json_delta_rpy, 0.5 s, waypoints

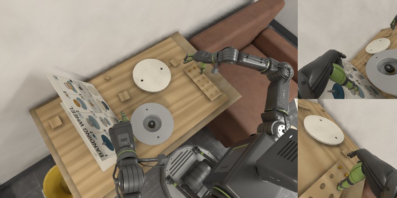R 530 -283 71, 11 2 -99, 97 21 11, 96, tips 15 -12 123, 23 104 125, 7 106 125, -10 40 66, -21 39 60. L 484 260 238, 37 -21 -90, -79 44 -43, 71, tips 15 12 123, 15 -104 124, 6 -43 74, -10 -40 67, -21 -39 60. Base. Camera 334 353 904, 24 -33 -91, -69 -72 8

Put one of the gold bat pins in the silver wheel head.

{"right": {"position": {"x": -0.5, "y": 9.9, "z": -15.2}, "grip": 0.64, "thumb": {"thumb_x": 0.2, "thumb_y": 25.4, "thumb_z": 1.3}, "index": {"index_x": 0.8, "index_y": -16.9, "index_z": 0.0}, "middle": {"middle_x": -0.1, "middle_y": -21.9, "middle_z": 0.0}, "ring": {"ring_x": -0.1, "ring_y": 0.1, "ring_z": -0.8}, "little": {"little_x": 0.3, "little_y": 0.0, "little_z": 0.1}}, "left": {"position": {"x": 0.2, "y": -0.2, "z": -0.1}, "thumb": {"thumb_x": 0.8, "thumb_y": -0.1, "thumb_z": 0.1}, "index": {"index_x": -0.1, "index_y": -1.5, "index_z": -0.2}, "middle": {"middle_x": 0.0, "middle_y": 0.0, "middle_z": -0.1}, "ring": {"ring_x": -0.2, "ring_y": -0.1, "ring_z": 0.5}, "little": {"little_x": 0.2, "little_y": 0.0, "little_z": 0.0}}, "base": {"forward": -0.1, "left": -0.1, "turn_left": 0.0}}
